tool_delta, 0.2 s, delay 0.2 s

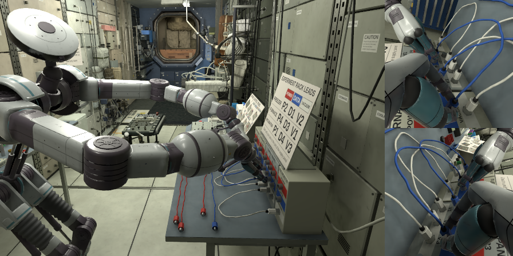R 283 538 966, 64 76 -4, 6 0 100, 3, tips 22 42 153, 25 75 155, 9 56 79. L 291 538 1161, 64 77 -2, 3 -1 100, 3, tips 24 -42 153, 28 -74 155, 9 -56 79. Base. Camera 653, 0 32 95, 100 1 0

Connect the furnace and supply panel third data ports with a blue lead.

R495501509501500501497t503533487i505466485m500500500 L497501510500500500497t502469488i502532486m500500500
